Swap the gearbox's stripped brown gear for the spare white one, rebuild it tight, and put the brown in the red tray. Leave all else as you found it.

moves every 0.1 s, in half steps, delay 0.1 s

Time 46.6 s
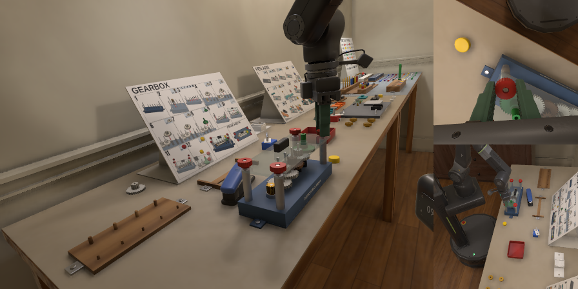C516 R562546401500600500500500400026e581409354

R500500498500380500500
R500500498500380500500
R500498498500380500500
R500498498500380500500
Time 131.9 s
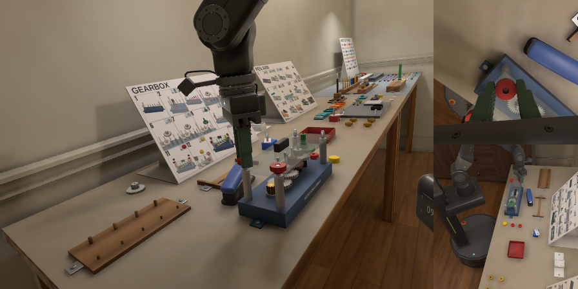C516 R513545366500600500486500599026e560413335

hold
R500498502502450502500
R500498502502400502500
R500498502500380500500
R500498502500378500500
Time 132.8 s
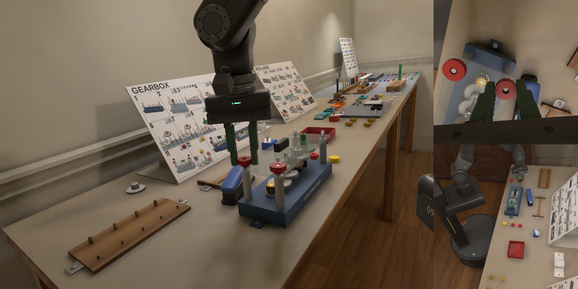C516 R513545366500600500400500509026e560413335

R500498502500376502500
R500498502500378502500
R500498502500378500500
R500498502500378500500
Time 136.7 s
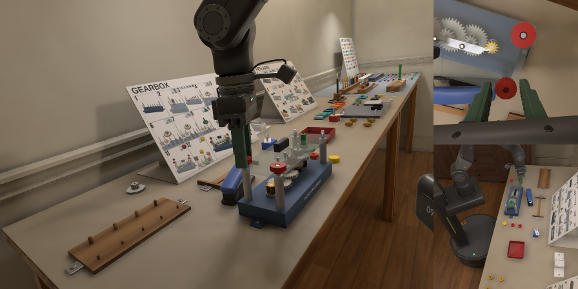C516 R512545366500600500460500408035e560413335

R502498498500620500500
R502500500500620502500
R502500500500618502500
R502498500500620500500
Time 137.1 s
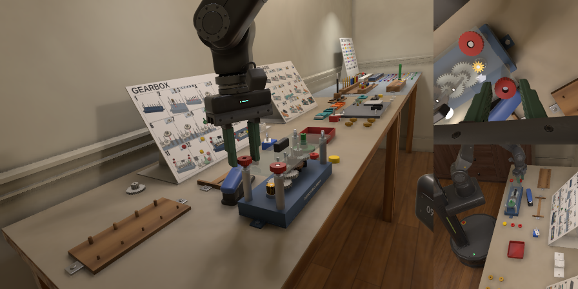C516 R512545366500600500404500473035e560413335

R500498498500620500500
R502500498500620500500
R502500500500620500500
R502498500500620502500
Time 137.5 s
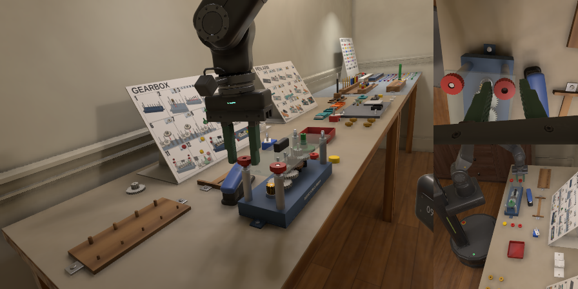C516 R512545366500600500418500558035e560413335

R502498500500612502480
R502498498500576500500
R502498500500536500500
hold
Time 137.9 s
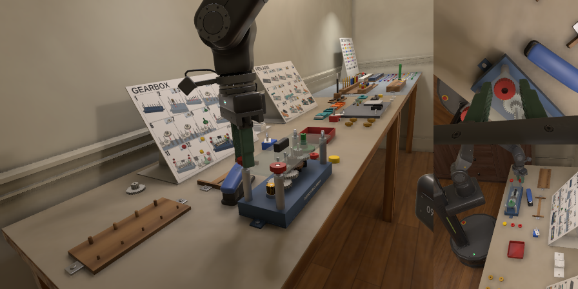C516 R513545366500600500481500598035e560413335

R502500500500502500500
hold
hold
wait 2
R500500500502450500500
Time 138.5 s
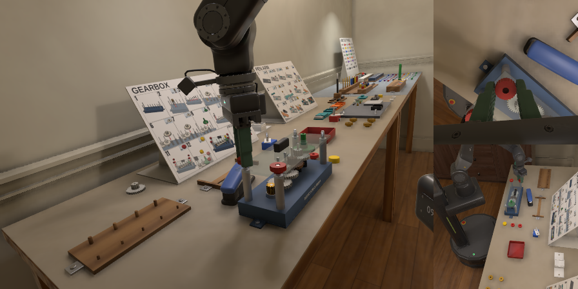C516 R513545366500600500486500599026e560413335

R500498500502400500500
R500498502500380500500
R500498502500380500500
R500498502500380500500
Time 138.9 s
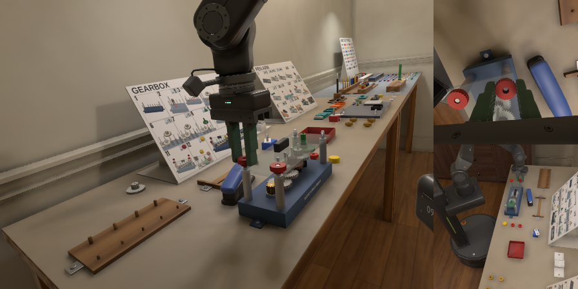C516 R513545366500600500426500568026e560413335

R500498502500378500500
R500498502500378500500
R500498502500378500500
R500498502500378500500
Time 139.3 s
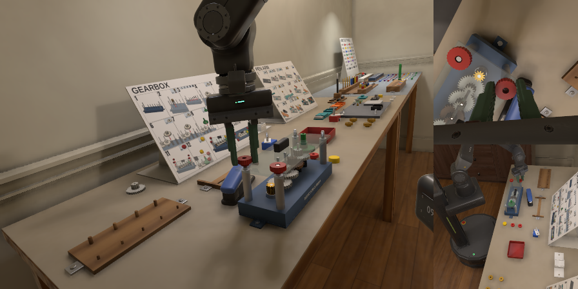C516 R513545366500600500401500485026e560413335

R500498502500378500500
R500498502500380500500
R500498502500380500500
R500498502500378500500
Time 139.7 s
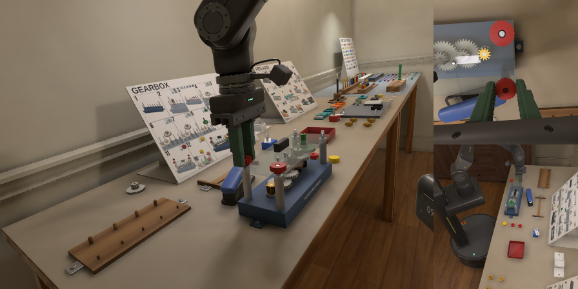C516 R513545366500600500449500414026e560413335

R500498502500378500500
R500498502500378500500
R500498502500378500500
R500498502500378500500
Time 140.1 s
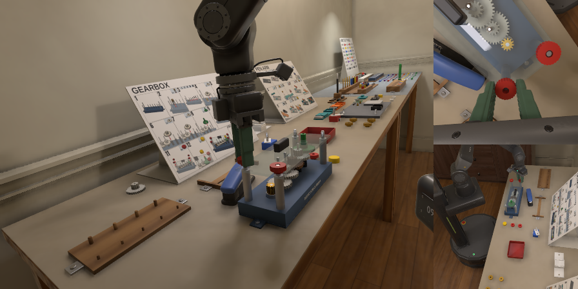C516 R513545366500600500536500407026e560413335

R500498502500380500500
R500498502500380500500
R500498502500378500500
R500498500500378500500
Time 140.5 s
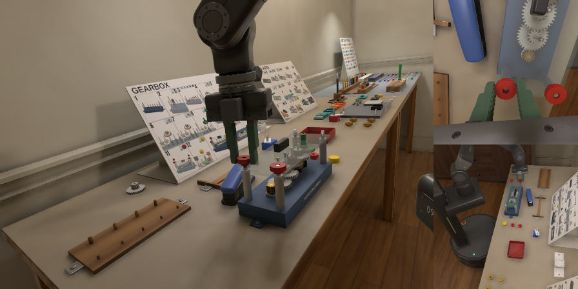C516 R513545366500600500595500469026e560413335

R500496500500380502500
R500494500500380502500
R502492500500388502500
R500494500502430500500
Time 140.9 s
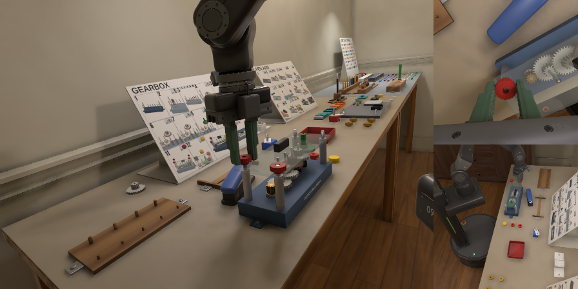C516 R513544366500600500584500555026e561413335

R502498500502474500500
hold
hold
R502478500500524500500
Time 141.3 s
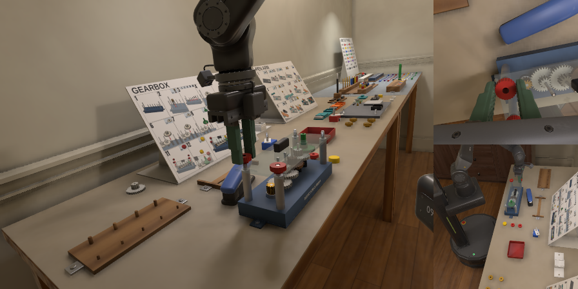C516 R513544366500600501570500571026e561412335

R500458498500550500500
R493452487500576500500
R483460474500598500500
R471480459500608500500
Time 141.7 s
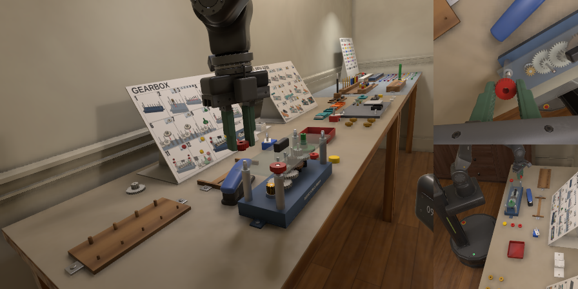C516 R511536364500600500594500535026e566410333

R464500447500610500500
R462520446500610500500
R464530449500610502500
R471544459500612502500
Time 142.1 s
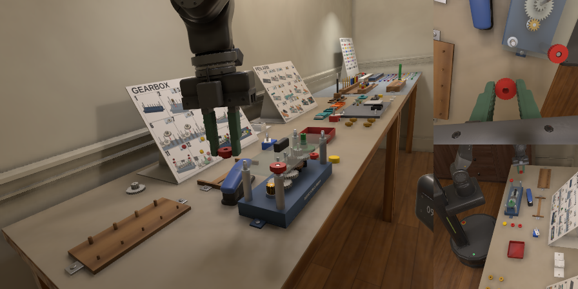C516 R504537354501600501590500456026e563411328

R478554466498612502500
R483564476498610502500
R488566483500610500500
R495568490500612500500
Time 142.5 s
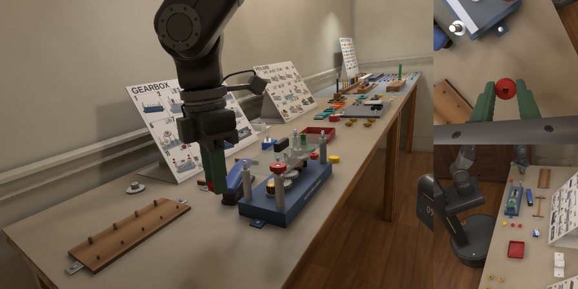C516 R499550347500600500529500404026e553416326

R497568494500610502500
R500568496500604502500
R502564498500594502500
R502548500500558500500
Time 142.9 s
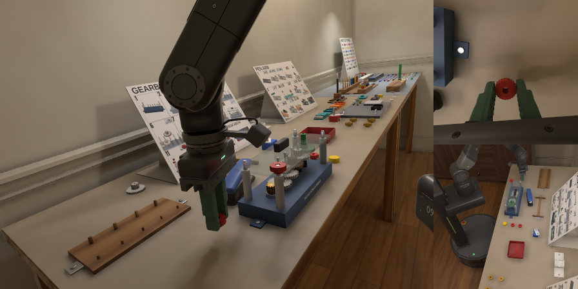C516 R498565346500600500452501412026e541424326

R502530500500520500500
R502514500
R502506500500500502515
R502500500500500500511
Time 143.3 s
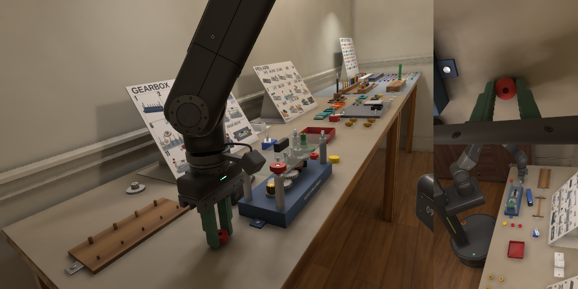C516 R498571346500600500438500422026e535429327

R502500500
hold
hold
hold
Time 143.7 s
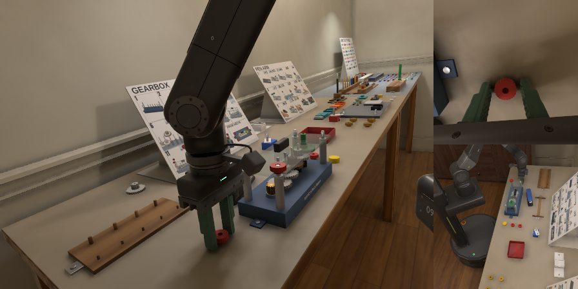C516 R498571346500600500438501422037e535429327

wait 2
R502474500500506502500
R504448500500518502500
R508426501500550500500
R510420503500580500500
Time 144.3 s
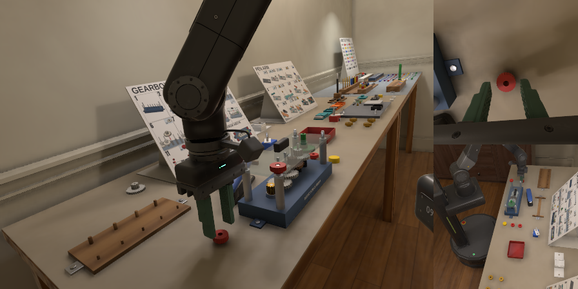C516 R498564346500600501430500429037e539426326

R519416506500594500500
R529420509500598500500
R542426514500598500500
R552434517500598500500
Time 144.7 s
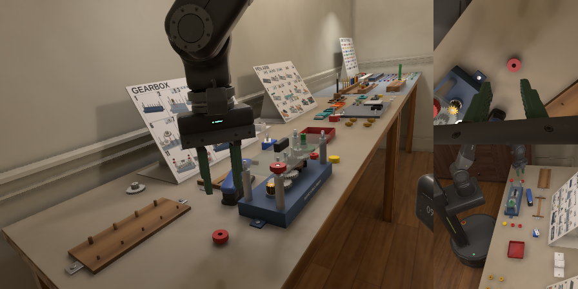C516 R503546348500600501400500490037e554416326

R562446520500598500500
R571462523500598500500
R573482524500598500500
R569500521500598500500
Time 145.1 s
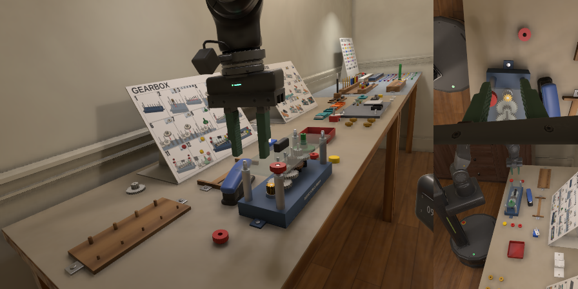C516 R516536352500600500419499559037e570408327

R552526515500598500500
R531546511500592500500
R515546504500558500500
R504532502500524500500
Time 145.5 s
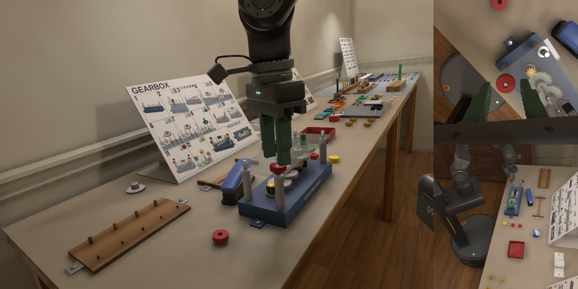C516 R526543355500600500474500597037e572407329

R502516500
R502506500500500500478
hold
hold
